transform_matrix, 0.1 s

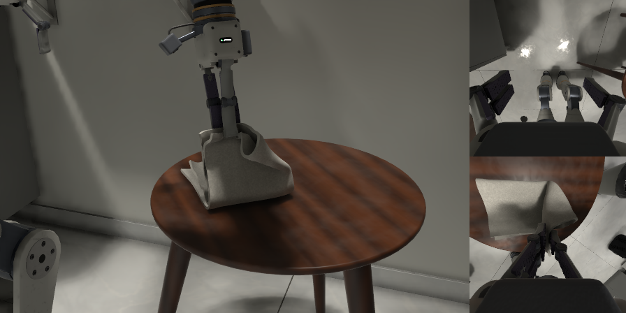R 219 -403 594, -24 -20 -95, -74 -59 31, 7. L 329 66 653, 0 0 -100, 0 -100 0, 120. Camera -475 -666 874, 86 31 -41, 33 -94 -2
right matrix: 0.624 -0.743 -0.241 0.219 -0.781 -0.592 -0.197 -0.403 0.004 0.311 -0.950 0.594; gripper: 0.007
left matrix: 1.000 -0.001 0.001 0.329 -0.001 -1.000 0.002 0.066 0.001 -0.002 -1.000 0.653; gripper: 0.120

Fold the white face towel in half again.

right matrix: 0.624 -0.712 -0.322 0.259 -0.781 -0.568 -0.261 -0.372 0.003 0.414 -0.910 0.583; gripper: 0.008
left matrix: 1.000 -0.001 0.000 0.329 -0.001 -1.000 0.000 0.066 0.000 0.000 -1.000 0.653
